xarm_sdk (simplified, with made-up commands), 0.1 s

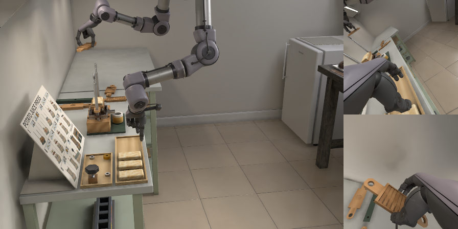R 455 -412 322, 0 0 -100, 87 -50 0, 52, tips 15 13 124, 24 80 125, 5 80 125, -12 43 56, -28 41 51. L 310 298 85, 0 0 -100, 11 99 0, 58, tips 15 -10 124, 24 -83 125, 5 -84 125, -11 -40 66, -27 -37 59. Base. Camera 567 1741 757, -24 -90 -37, -96 27 -2
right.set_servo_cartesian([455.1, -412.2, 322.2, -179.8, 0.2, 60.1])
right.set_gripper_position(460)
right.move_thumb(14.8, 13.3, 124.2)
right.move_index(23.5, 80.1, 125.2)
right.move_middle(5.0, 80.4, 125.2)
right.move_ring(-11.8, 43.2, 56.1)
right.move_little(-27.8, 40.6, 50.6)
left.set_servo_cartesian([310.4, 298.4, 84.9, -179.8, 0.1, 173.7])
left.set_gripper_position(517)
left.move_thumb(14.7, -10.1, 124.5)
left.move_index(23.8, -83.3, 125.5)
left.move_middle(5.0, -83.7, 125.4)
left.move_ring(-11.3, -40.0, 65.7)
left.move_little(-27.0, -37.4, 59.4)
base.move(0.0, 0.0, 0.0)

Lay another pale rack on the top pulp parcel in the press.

right.set_servo_cartesian([454.3, -410.8, 321.6, -179.7, 0.2, 60.1])
right.set_gripper_position(331)
right.move_thumb(18.1, 44.9, 116.8)
right.move_index(22.6, 62.9, 122.3)
right.move_middle(5.0, 64.9, 121.2)
right.move_ring(-11.7, 43.3, 56.1)
right.move_little(-27.7, 40.7, 50.6)
left.set_servo_cartesian([309.3, 300.3, 85.0, -179.9, 0.0, 173.7])
left.set_gripper_position(521)
left.move_thumb(14.8, -9.9, 124.5)
left.move_index(23.5, -83.5, 125.5)
left.move_middle(5.0, -84.5, 125.5)
left.move_ring(-11.5, -39.9, 65.3)
left.move_little(-27.3, -37.3, 59.1)
base.move(-11.3, 23.2, 2.7)
